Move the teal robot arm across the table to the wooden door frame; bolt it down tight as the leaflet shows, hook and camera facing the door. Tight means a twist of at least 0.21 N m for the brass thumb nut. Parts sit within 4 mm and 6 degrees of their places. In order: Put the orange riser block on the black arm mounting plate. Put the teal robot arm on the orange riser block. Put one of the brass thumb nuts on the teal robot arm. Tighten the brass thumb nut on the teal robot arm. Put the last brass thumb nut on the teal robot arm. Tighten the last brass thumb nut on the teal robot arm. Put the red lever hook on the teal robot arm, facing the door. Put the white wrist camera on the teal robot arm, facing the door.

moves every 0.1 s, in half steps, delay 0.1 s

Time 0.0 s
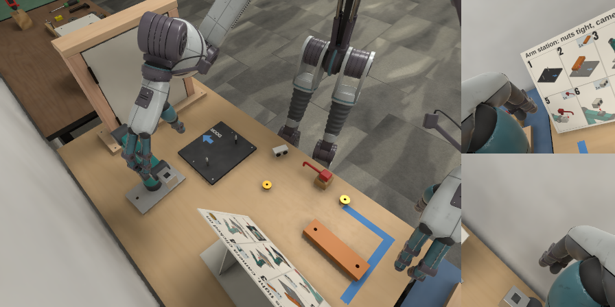C552 R448625358500600500445500416119t521487652i530630654m506630655e463636474 L580634302500600500554500584119t521513652i530370654m506370654e674638382

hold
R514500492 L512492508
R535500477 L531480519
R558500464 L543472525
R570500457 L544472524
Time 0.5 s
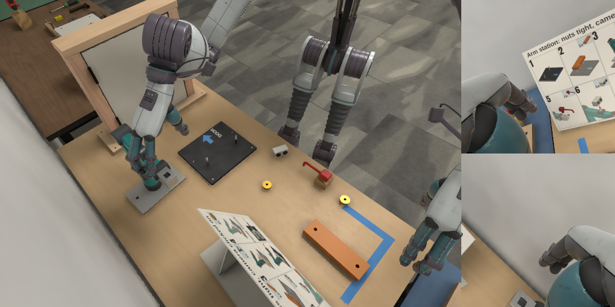C552 R452625355500600500445500416119t521487652i530630654m506630655e464636471 L584632304500600500554500584119t521513652i530370654m506370654e676637383

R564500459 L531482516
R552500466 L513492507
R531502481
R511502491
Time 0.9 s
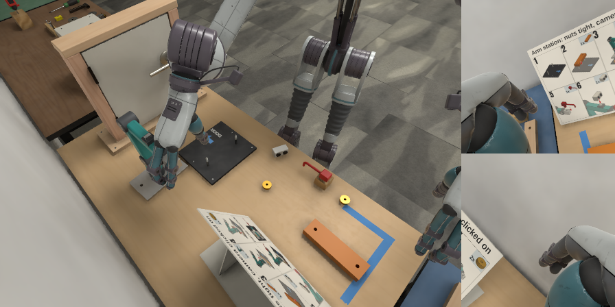C552 R465625347500600500445500416119t521487652i530630654m506630655e469637463 L589629307500600500554500584119t521514652i530370654m506370654e681636385

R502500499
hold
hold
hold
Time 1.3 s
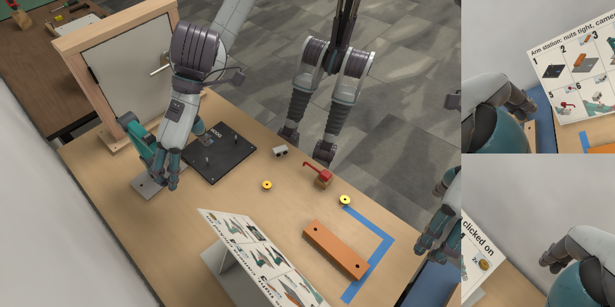C552 R465625347500600500445500416119t521487652i530630654m506630655e470637462 L589628307500600500554500584119t521514652i530370654m506370654e681636385

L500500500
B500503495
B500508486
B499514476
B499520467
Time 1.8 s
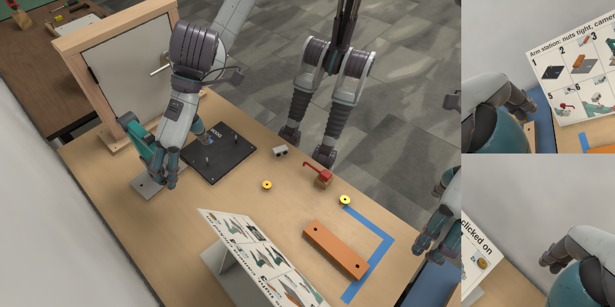C552 R464625348500600500444500417119t521487652i530630654m506630655e471637463 L587628307500600500556500583119t521514652i530370654m506370654e681636383

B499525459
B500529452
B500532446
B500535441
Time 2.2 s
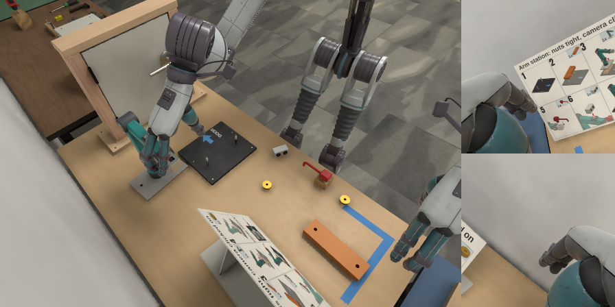C552 R459625356500600500437500422119t521487652i530630654m506630655e478637471 L578628303500600500563500578119t521514652i530370654m506370654e678636368

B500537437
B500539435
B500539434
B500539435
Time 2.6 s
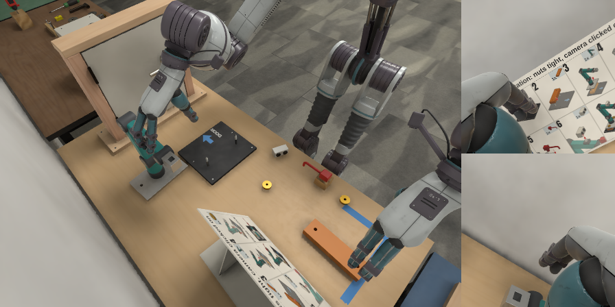C552 R451625373500600500423500436119t521487652i530630654m506630655e490637481 L558628298500600500577500564119t521514652i530370654m506370654e669636345

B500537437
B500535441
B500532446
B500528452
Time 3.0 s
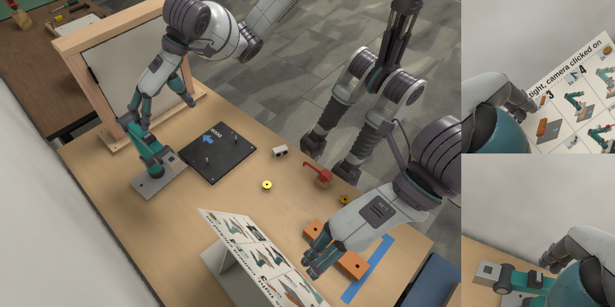C552 R447625390500600500413500451119t521487652i530630654m506630655e505637489 L539629297500600500587500549119t521514652i530370654m506370654e656636323

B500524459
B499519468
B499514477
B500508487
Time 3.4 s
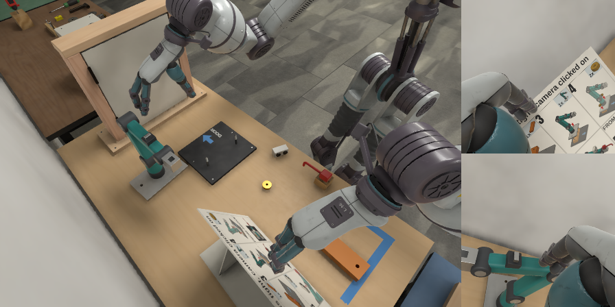C552 R446625401500600500408500462119t521487652i530630654m506630655e515637493 L525629298500600500592500538119t521514652i530370654m506370654e645636310

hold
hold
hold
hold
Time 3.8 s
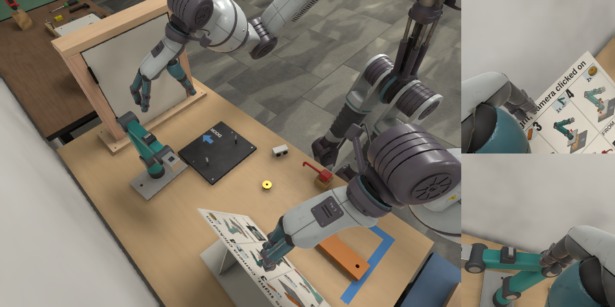C552 R445625403500600500407500464119t521487652i530630654m506630655e517637494 L523629298500600500593500536119t521514652i530370654m506370654e643636308

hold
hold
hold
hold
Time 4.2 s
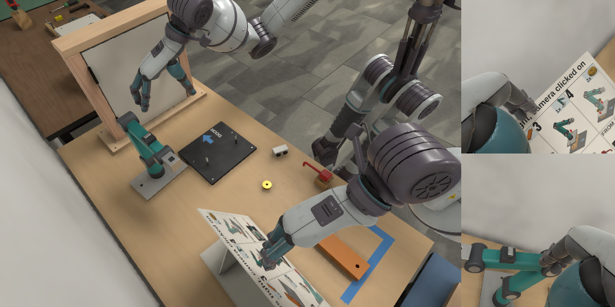C552 R446625403500600500407500464119t521487652i530630654m506630655e517637494 L523628299500600500593500536119t521514652i530370654m506370654e643636308

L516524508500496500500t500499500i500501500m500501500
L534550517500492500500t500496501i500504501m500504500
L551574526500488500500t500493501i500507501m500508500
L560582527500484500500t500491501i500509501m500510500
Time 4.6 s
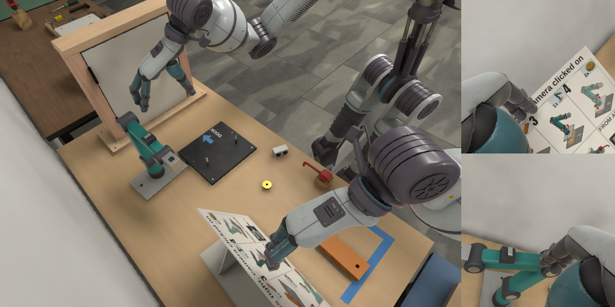C552 R445625403500600500407500464119t521487652i530630654m506630655e517637494 L526633300500600500592500539119t522512652i530372654m506371654e648638311

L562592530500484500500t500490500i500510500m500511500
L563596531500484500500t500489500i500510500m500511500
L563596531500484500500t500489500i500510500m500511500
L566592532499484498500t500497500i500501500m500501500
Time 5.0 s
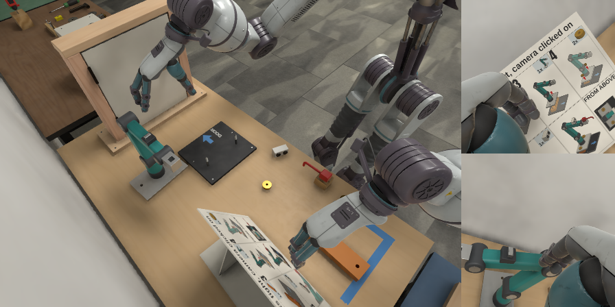C552 R445625403500600500407500464119t521487652i530630654m506630655e517637494 L538651306500600500587500549094t522499653i530385655m506385654e665644325

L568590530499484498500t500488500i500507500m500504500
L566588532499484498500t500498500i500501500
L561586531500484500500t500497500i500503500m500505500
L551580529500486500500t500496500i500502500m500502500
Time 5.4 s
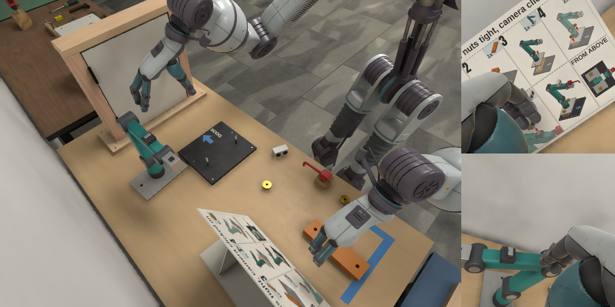C552 R445625403500600500407500464119t521487652i530630654m506630655e517637494 L550667311500600500582500557080t522490653i530391655m506390654e682648342

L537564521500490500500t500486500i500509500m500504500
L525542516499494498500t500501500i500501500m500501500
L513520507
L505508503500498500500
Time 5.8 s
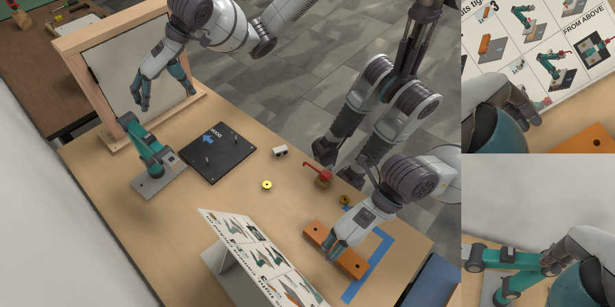C552 R446625404500600500407500464119t521487652i530630654m506630655e517637494 L560682317500600500577500564066t522482653i530397655m506394654e692649355

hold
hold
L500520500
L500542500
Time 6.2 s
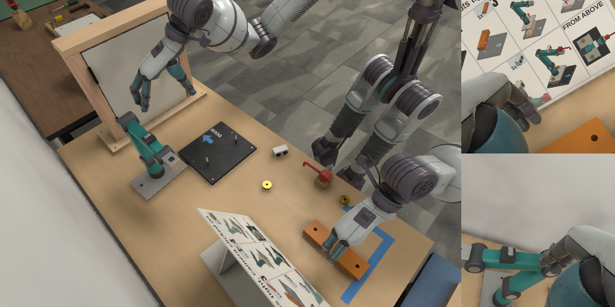C552 R445625403500600500407500464119t521487652i530630654m506630655e517637494 L561684317500600500576500565076t522490653i530394655m506394654e692649357

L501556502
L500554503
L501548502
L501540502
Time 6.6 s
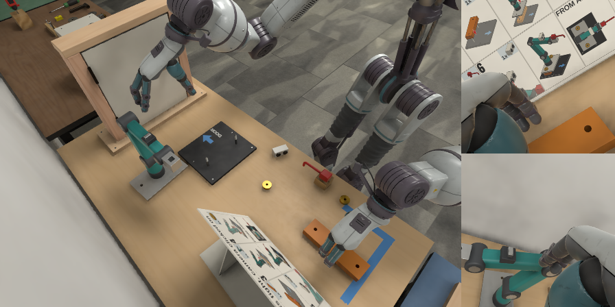C552 R445625403500600500407500464119t521487652i530630654m506630655e517637494 L561692317500600500576500565076t522490653i530394655m506394654e693650360

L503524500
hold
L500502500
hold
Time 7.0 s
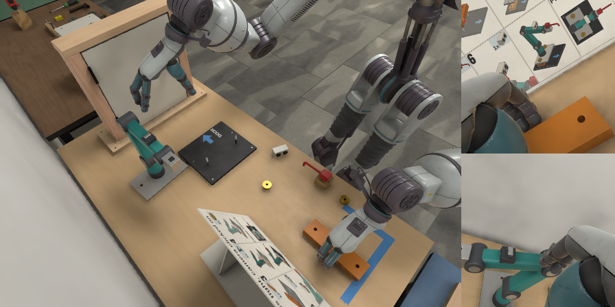C552 R445625403500600500407500464119t521487652i530630654m506630655e517637494 L561699318500600500576500565076t522490653i530394655m506394654e693650362

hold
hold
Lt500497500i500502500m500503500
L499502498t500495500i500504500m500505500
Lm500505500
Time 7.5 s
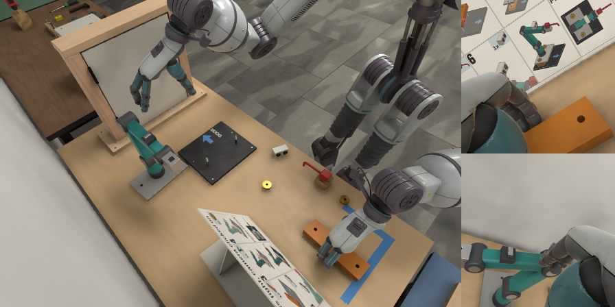C552 R445625403500600500407500464119t521487652i530630654m506630655e517637494 L561699318500600500576500565074t522489653i530395655m506395654e693650362

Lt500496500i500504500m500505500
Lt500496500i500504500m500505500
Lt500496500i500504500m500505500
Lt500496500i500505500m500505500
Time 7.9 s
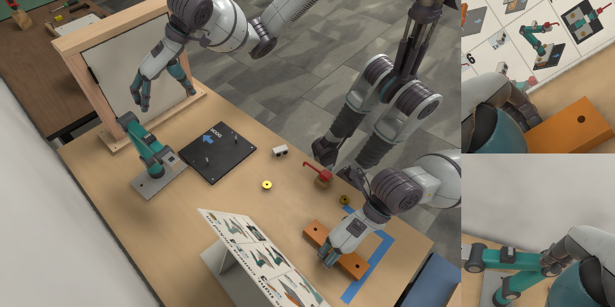C552 R445625403500600500407500464119t521487652i530630654m506630655e517637494 L561699317500600500576500565063t522484653i530400655m506402655e693650362

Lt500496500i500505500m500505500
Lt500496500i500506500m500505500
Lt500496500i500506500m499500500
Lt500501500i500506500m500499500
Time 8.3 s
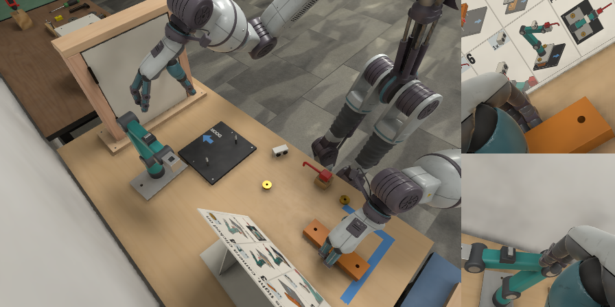C552 R445625403500600500407500464119t521487652i530630654m506630655e517637494 L561699317500600500576500565054t522480653i530406655m506406655e693650362

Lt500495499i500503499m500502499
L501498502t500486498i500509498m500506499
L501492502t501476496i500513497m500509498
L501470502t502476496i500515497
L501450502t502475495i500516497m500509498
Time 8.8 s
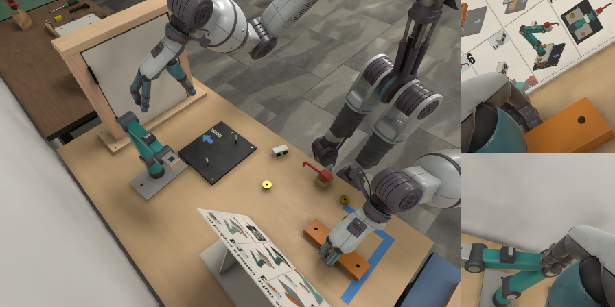C552 R445625403500600500407500464119t521487652i530630654m506630655e517637494 L561699318500600500576500565051t521479653i530408655m506407654e693650362

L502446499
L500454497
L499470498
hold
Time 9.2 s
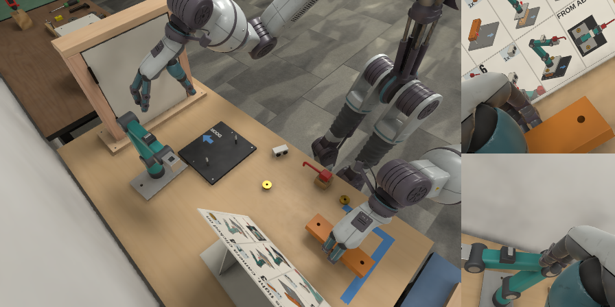C552 R445625403500600500407500464119t521487652i530630654m506630655e517637494 L561689318500600500576500565051t522478653i530408655m505407655e693649359

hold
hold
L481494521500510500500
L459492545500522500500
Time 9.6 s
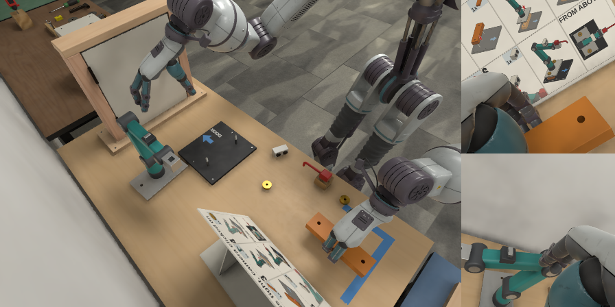C552 R445625403500600500407500464119t521487652i530630654m506630655e517637494 L561688318500600500576500565051t522478653i530408655m505407655e693649359

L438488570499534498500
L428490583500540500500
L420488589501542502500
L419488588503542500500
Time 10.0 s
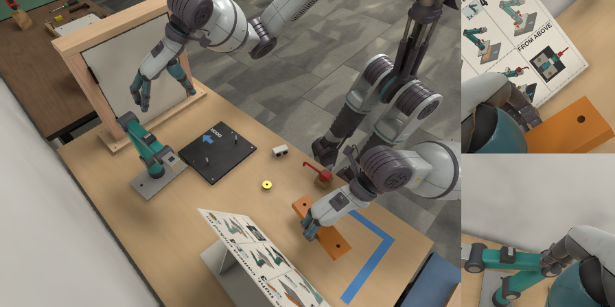C552 R445625403500600500407500464119t521487652i530630654m506630655e517637494 L550686330500600499588500548051t522478653i530408655m505407655e686651353

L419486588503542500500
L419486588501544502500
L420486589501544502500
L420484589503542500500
